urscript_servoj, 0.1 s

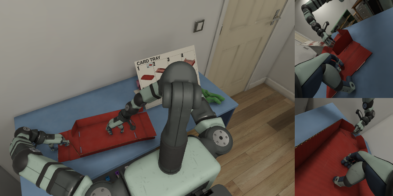R joints 110 14 49 100 16 -1 -69, 479 39 14, 0 0 -100, 39 92 0, 43, tips 11 11 104, 18 66 105, 3 68 105, -10 70 102. L joints 97 39 26 47 -26 -79 -104, 531 321 4, -3 -15 -99, 18 97 -15, 22, tips 14 -14 91, 14 -62 91, 5 -37 63, -8 -34 56. Torso joints 741. Base. Camera -152 192 911, 62 -34 -71, -48 -88 0
servoj([1.9214, 0.2416, 0.8498, 1.7390, 0.2779, -0.0210, -1.2042]) # right
rq_move(119) # right
set_thumb([0.011, 0.011, 0.104]) # right
set_index([0.018, 0.066, 0.105]) # right
set_middle([0.003, 0.068, 0.105]) # right
set_ring([-0.010, 0.070, 0.102]) # right
servoj([1.6881, 0.6782, 0.4472, 0.8256, -0.4477, -1.3808, -1.8213]) # left
rq_move(184) # left
set_thumb([0.014, -0.014, 0.091]) # left
set_index([0.014, -0.062, 0.091]) # left
set_middle([0.005, -0.037, 0.063]) # left
set_ring([-0.008, -0.034, 0.056]) # left
set_torso([0.741])
set_base([0.000, 0.000, 0.0000])

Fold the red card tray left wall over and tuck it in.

servoj([1.9047, 0.2416, 0.8412, 1.7364, 0.2713, -0.0138, -1.2138]) # right
rq_move(108) # right
set_thumb([0.012, 0.010, 0.105]) # right
set_index([0.018, 0.069, 0.106]) # right
set_middle([0.003, 0.069, 0.105]) # right
servoj([1.7039, 0.6736, 0.4452, 0.8395, -0.4484, -1.3795, -1.8118]) # left
rq_move(233) # left
set_thumb([0.014, -0.021, 0.089]) # left
set_base([0.000, 0.000, 0.0002])
